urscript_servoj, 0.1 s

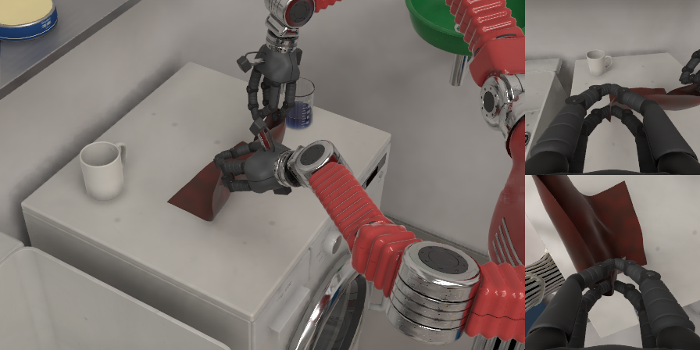R joints 10 114 -10 111 -68 66 -96, 422 -493 1005, 19 7 -98, 36 -93 0, 0, tips 19 -1 147, 18 7 149, -18 7 146, -18 -8 147. L joints 107 -8 -104 84 -136 34 -19, 535 -325 1035, 50 -73 -48, -83 -56 0, 0, tips 18 2 147, 18 -7 149, -18 -5 147, -18 4 146. Torso joints 388. Camera 745 720 1973, -19 -72 -67, -97 24 1
servoj([0.1830, 1.9850, -0.1816, 1.9369, -1.1819, 1.1578, -1.6725]) # right
rq_move(255) # right
set_thumb([0.019, -0.001, 0.147]) # right
set_index([0.018, 0.007, 0.149]) # right
set_middle([-0.018, 0.007, 0.146]) # right
set_ring([-0.018, -0.008, 0.147]) # right
servoj([1.8618, -0.1351, -1.8078, 1.4736, -2.3709, 0.5993, -0.3238]) # left
rq_move(255) # left
set_thumb([0.018, 0.002, 0.147]) # left
set_index([0.018, -0.007, 0.149]) # left
set_middle([-0.018, -0.005, 0.147]) # left
set_ring([-0.018, 0.004, 0.146]) # left
set_torso([0.388])

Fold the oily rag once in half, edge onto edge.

servoj([0.0952, 1.9881, -0.0547, 1.8364, -1.1398, 1.2077, -1.7360]) # right
rq_move(254) # right
set_thumb([0.019, 0.030, 0.125]) # right
set_index([0.018, -0.040, 0.111]) # right
set_middle([-0.018, -0.034, 0.115]) # right
set_ring([-0.018, 0.035, 0.114]) # right
servoj([1.8551, -0.1362, -1.7882, 1.3809, -2.3819, 0.4968, -0.3701]) # left
set_thumb([0.018, -0.030, 0.124]) # left
set_index([0.018, 0.040, 0.111]) # left
set_middle([-0.018, 0.036, 0.115]) # left
set_ring([-0.018, -0.037, 0.114]) # left
